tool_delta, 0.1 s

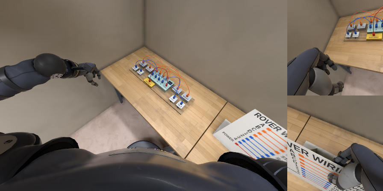R 740 541 46, -59 81 -4, 63 49 61, 12, tips 15 33 124, 21 60 126, 4 60 126, -13 60 122, -28 62 109. L -240 408 334, 9 100 -1, -8 0 -100, 18, tips 15 -24 124, 15 -70 126, 6 -44 74, -10 -40 66, -21 -39 59. Base. Camera 1543, 0 86 51, 100 0 0

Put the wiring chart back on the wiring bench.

R500500500500500500491t500504500i500494500m500495500r500494500l500494500 L500500500500500500501t500500500i500501499m500500500r500500500l501500499
